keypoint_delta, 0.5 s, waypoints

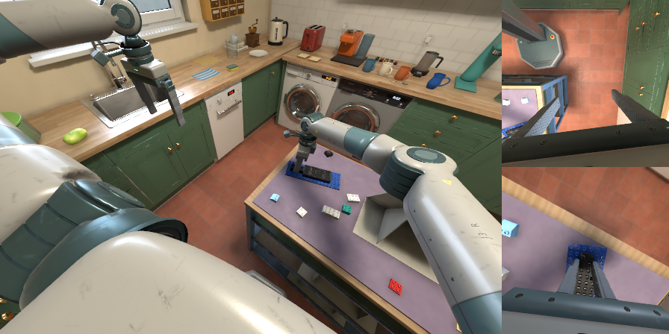R 228 639 518, -1 100 0, 34 0 94, 30. L -288 332 495, 0 100 0, -86 0 51, 128. Base. Camera 1536, 0 78 63, 100 0 0

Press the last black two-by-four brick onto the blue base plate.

R500501500495500485505500514 L500500500500501501500501501 B500500500
